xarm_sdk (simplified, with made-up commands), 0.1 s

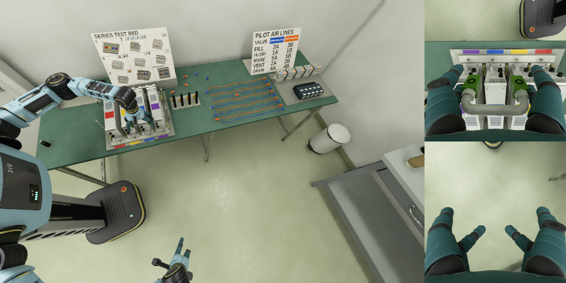R 489 -494 168, -6 6 -100, 74 68 0, 112, tips 19 -74 128, 19 73 128, -19 25 130, -19 -25 130. L 544 173 178, 0 0 -100, -98 17 0, 109, tips 19 66 131, 19 -60 132, -19 -62 129, -19 62 129. Base. Camera 618 -380 966, 27 34 -90, 89 -45 9
right.set_servo_cartesian([489.3, -493.8, 167.9, -179.8, -5.2, 132.5])
right.set_gripper_position(850)
right.move_thumb(19.0, -73.9, 128.0)
right.move_index(18.6, 73.3, 127.8)
right.move_middle(-18.6, 25.3, 130.2)
right.move_ring(-18.6, -25.5, 130.5)
left.set_servo_cartesian([543.8, 173.4, 177.6, 179.9, 0.0, -100.0])
left.set_gripper_position(832)
left.move_thumb(18.7, 65.9, 131.1)
left.move_index(18.6, -59.6, 131.9)
left.move_middle(-18.6, -62.1, 129.3)
left.move_ring(-18.6, 62.2, 129.0)
base.move(0.0, 0.0, 0.0)

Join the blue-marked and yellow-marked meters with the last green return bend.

right.set_servo_cartesian([488.8, -493.7, 168.3, -179.8, -5.2, 132.5])
left.set_servo_cartesian([543.4, 173.6, 178.1, 179.9, 0.0, -100.0])
left.set_gripper_position(829)
left.move_thumb(18.7, 65.8, 131.2)
left.move_index(18.6, -59.2, 132.0)
left.move_middle(-18.6, -50.7, 131.7)
left.move_ring(-18.6, 50.8, 131.4)
base.move(-3.4, 0.9, 0.0)
